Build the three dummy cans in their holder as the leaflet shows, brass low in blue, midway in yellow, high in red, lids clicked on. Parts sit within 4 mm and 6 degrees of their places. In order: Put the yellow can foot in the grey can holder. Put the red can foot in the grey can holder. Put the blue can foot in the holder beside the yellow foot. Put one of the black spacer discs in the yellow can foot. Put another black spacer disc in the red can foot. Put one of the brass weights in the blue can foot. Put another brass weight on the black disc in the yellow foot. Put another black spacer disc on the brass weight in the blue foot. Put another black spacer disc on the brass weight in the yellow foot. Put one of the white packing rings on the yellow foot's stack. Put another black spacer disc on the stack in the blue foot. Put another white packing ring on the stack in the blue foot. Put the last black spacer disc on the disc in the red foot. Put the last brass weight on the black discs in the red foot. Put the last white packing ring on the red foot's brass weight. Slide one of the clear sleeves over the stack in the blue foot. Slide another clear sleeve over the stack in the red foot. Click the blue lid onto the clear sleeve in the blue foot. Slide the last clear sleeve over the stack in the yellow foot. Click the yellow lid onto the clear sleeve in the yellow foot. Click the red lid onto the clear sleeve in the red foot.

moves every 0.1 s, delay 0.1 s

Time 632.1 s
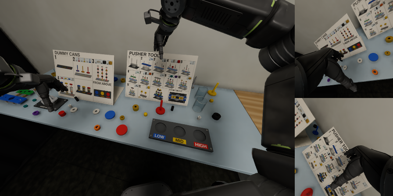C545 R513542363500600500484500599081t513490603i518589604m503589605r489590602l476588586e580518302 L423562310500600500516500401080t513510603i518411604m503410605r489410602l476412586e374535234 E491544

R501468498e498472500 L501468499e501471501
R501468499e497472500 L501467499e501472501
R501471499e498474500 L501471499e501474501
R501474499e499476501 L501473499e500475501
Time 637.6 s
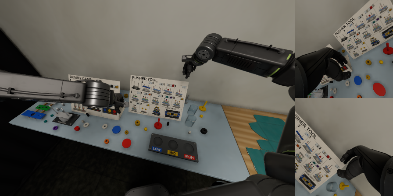C545 R558577371499600500507500600026t513520604i520558605m505560605r492534555l482533550e606536291 L470596326499600500497499400026t513480604i520442605m505440605r492466555l482467549e400525276 E491544

R552541509500507500500 L556541516501506499500e551527542
R552541508501508500500i500502500 L556541516501507499500e552530537
R552541508501508500500m500501500 L556541517501507499500e553533532
R552541508501508499500 L556541517501507499500e553535527
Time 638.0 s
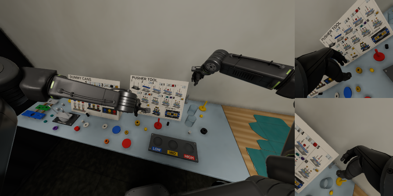C545 R576592375499600500516500599029t513519605i520560606m505560606r492534556l482533550e612543287 L489610332499600499490499400030t513482604i520440605m505440605r492466556l482467550e417532291 E491544

R551541508500508499500 L555541516501506499500
R551542508500508499500 L554542516501506499500e548549517
R550542508500508500500 L551542515501506499500e545553512
R549543508501508500500e498510502 L547541514501506499500e538557506
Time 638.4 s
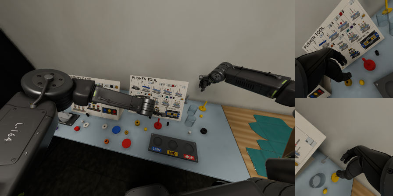C545 R594607378500600499525501597030t513518605i520560605m505561605r492534556l482533550e614548285 L508624338499600499483499402030t513482604i520440605m505440605r492466556l482467550e435545299 E491544

R547544508501508500500e494516510 L536533510e528552501
R546546508501508499500e490519513 L523525506501502499500e518545498
R541547507501507499500e487521517 L511515503
R534545506501507499500
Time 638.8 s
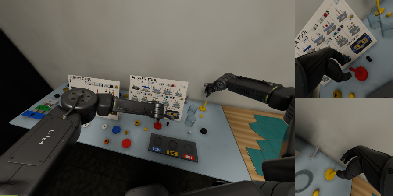C545 R610623381499600499534501594030t513518605i520560605m505561605r492534556l482533550e612554287 L520636342499600499478499402030t513482604i520440605m505440605r492466556l482467550e445562300 E491544

R523538503
R512528501
R504515500
R500506499
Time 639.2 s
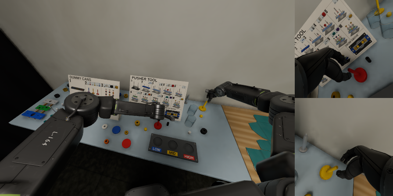C545 R619636382500600500538500592030t513518605i520560605m505561605r492534556l482533550e608560291 L520637342500600500478500402030t513482604i520440605m505440605r492466556l482467550e446566300 E491544

hold
hold
hold
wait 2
R498497498 L499499498
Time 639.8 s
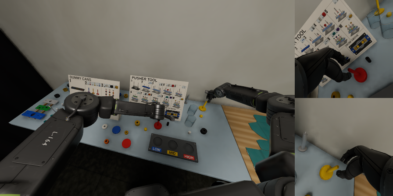C545 R619637383500600500538500592030t513518605i520560605m505561605r492534556l482533550e608561292 L520637342500600500478500402030t513482604i520440605m505440605r492466556l482467550e446566300 E491544

R497497497 L498499497
hold
hold
hold
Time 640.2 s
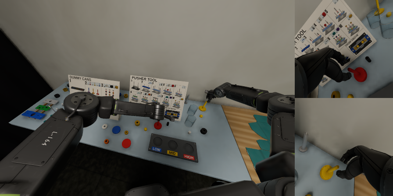C545 R618637382500600500538500592030t513518605i520560605m505561605r492534556l482533550e608561292 L520637342500600500478500402030t513482604i520440605m505440605r492466556l482467550e446566300 E491544

hold
R499511499t500506500i500495500m500495500 L499511500t500495500i500505500m500505500e500518497
R498522499 L498522501e500533494
R498527500t500506500i500495500m500495500 L498528501i500505500m500505500e499540491
R498524500t500505500i500495500m500494500 L498526500t500497500i500505500m500505500e499536490
